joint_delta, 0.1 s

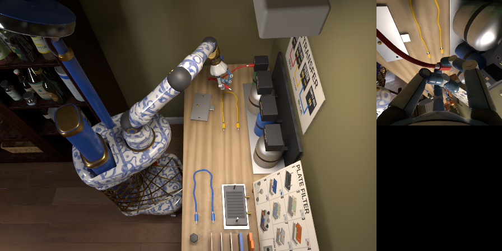R joints 21 43 58 91 118 -79 -62, 578 43 968, 16 -39 -91, 36 -83 42, 22, tips 0 28 101, 13 4 142, -14 5 142. Torso joints 500. Base. Camera 88 -752 2154, 15 48 -86, 90 -42 -7

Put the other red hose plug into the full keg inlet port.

R522502519513441561368485t500500500i488499495m513498494 B500500500
